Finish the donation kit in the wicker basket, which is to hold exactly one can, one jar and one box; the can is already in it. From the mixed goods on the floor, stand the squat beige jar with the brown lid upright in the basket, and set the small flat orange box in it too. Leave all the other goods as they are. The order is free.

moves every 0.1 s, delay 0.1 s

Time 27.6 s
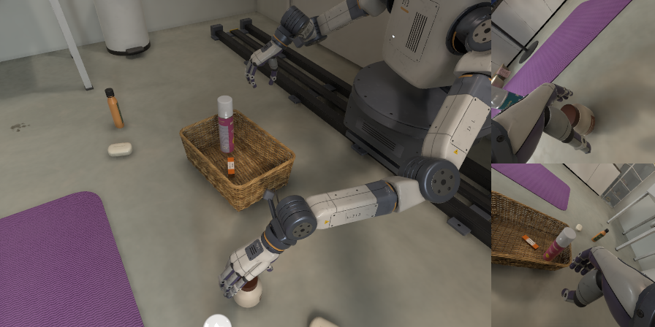C543 R514648512500600500402500478044t515517624i521576625m504576625r487577622l472579609e567633589 L501694354501600500594499534096t515512623i521394624m504394625r487393622l472396602e603639384

L500516500
L500509500
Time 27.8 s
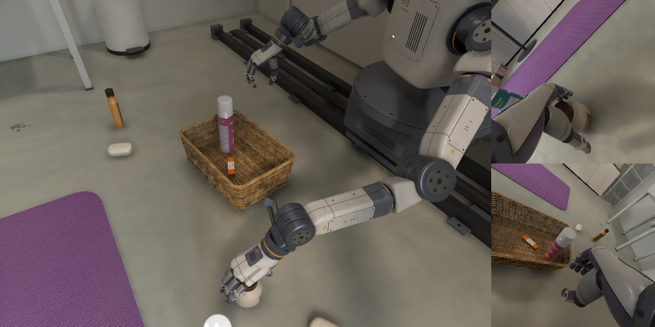C543 R514648512500600500402500478044t515517624i521576625m504576625r487577622l472579609e567633589 L501699354501600500594499534096t515512623i521394624m504394625r487393622l472396602e602639386

hold
hold
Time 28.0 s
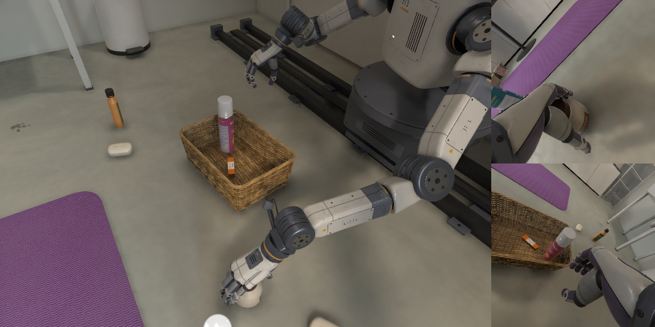C543 R514648512500600500402500478044t515517624i521576625m504576625r487577622l472579609e567633589 L501701354501600500594499534096t515512623i521394624m504394625r487393622l472396602e601640386

hold
Lt500495501i500505501m500506500r500506500l500504502
Lt500489501i500512501m500512500r500512500l500509505
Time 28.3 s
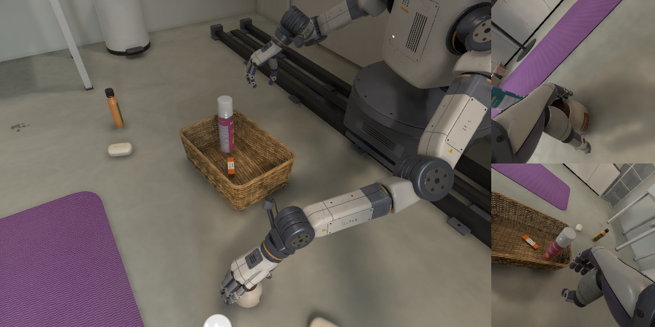C543 R514648512500600500402500478044t515517624i521576625m504576625r487577622l472579609e567633589 L501701354500600500594500534096t515512623i521394624m504394625r487393622l472396602e601640386

Lt500488501i500514501m500512500r500512500
Lt500487500i500511500m500512500r500512500l500506503
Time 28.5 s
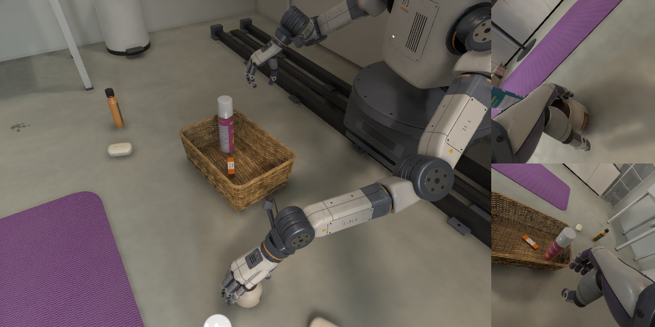C543 R514648512500600500402500478044t515517624i521576625m504576625r487577622l472579609e567633589 L501701354500600500594500534091t515506624i521401626m504400625r488400622l472400605e601640386

Lt500488500i500511500m500512500r500512500l501509503
Lt500488500i500511500m500512500r500512500l501510502
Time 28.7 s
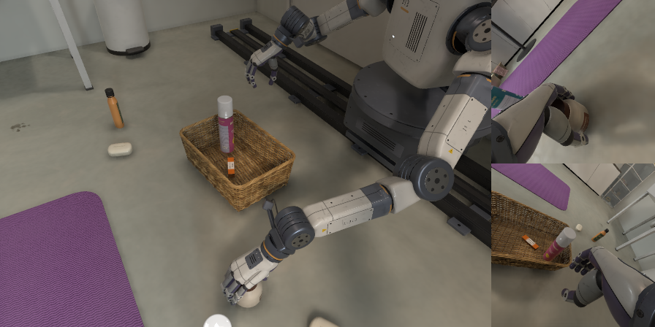C543 R514648512500600500402500478044t515517624i521576625m504576625r487577622l472579609e567633589 L501701354500600500594500534075t515498624i521410626m504408625r488407622l472404607e601640386

Lt500488500i500511500m500497500r500512500l500512501
Lt500501500i500512500r500504500l500513500
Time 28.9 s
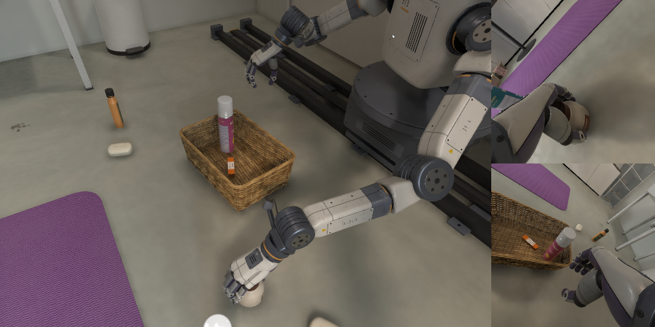C543 R514648512500600500402500478044t515517624i521576625m504576625r487577622l472579609e567633589 L501701354500600500594500534063t515493624i521417626m504413626r488415622l473412609e601640386

Lt499494500i500502500m500503500r500501500l500504500
Lt500479498i500506499m500510499r501502500
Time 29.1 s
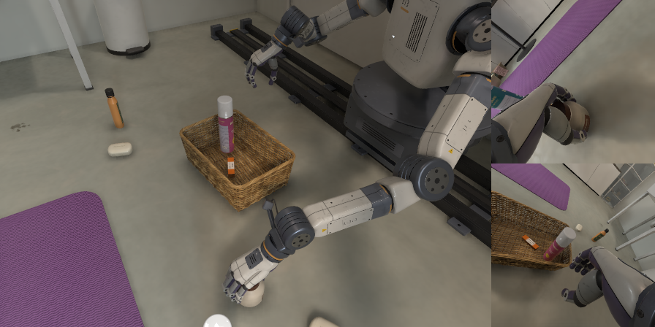C543 R514648512500600500402500478044t515517624i521576625m504576625r487577622l472579609e567633589 L501701354500600500594500534063t516493625i521420626m504410626r487417622l473420609e601640386

Lt502464494i499511497m500513498r501503499
Lt502463493i499516497m500510498r501505499
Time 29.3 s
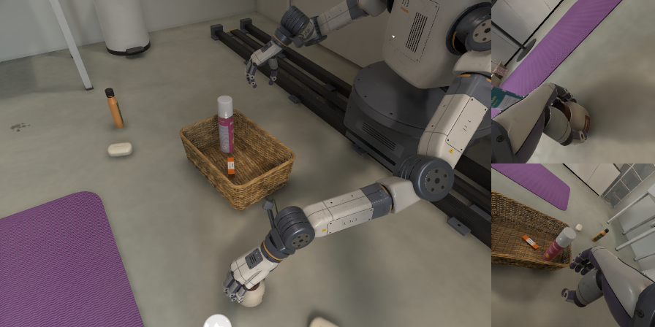C543 R514648512500600500402500478044t515517624i521576625m504576625r487577622l472579609e567633589 L501701354500600500594500534060t515492624i521420626m504414625r487417622l473420609e601640386

Lt501463492i499518497m500513498l499502500
hold
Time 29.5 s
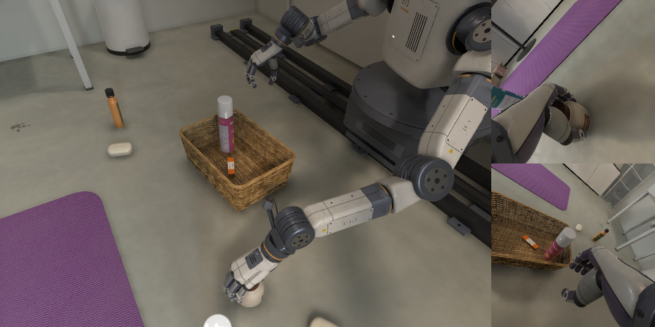C543 R514648512500600500402500478044t515517624i521576625m504576625r487577622l472579609e567633589 L501701354501600500594500534058t516490624i521420625m504414625r487416621l473420609e601640386

hold
Lm501513498
L500498500
L500488503
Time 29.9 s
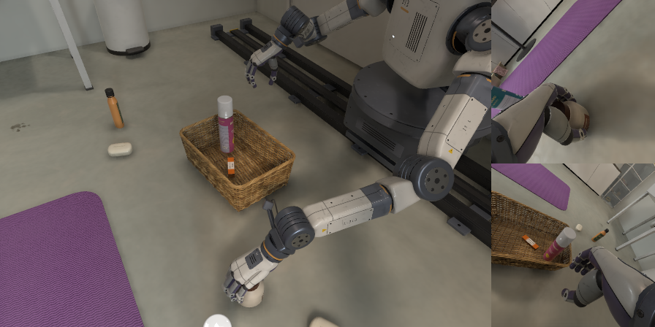C543 R514648512500600500402500478044t515517624i521576625m504576625r487577622l472579609e567633589 L501701354501600500594499534058t516490624i521421625m503414625r487416621l472422609e601640386

L499475508500499501500
L499463519500497501500
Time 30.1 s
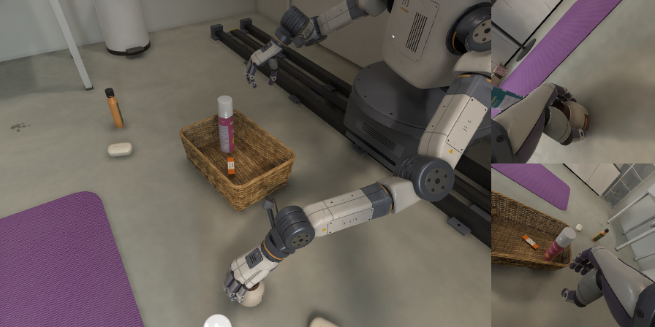C543 R514648512500600500402500478044t515517624i521576625m504576625r487577622l472579609e567633589 L501700355501600500594499534058t516490624i521421625m504414625r487416621l472422609e602640386

L500460531500496500500
L500461539500496500500
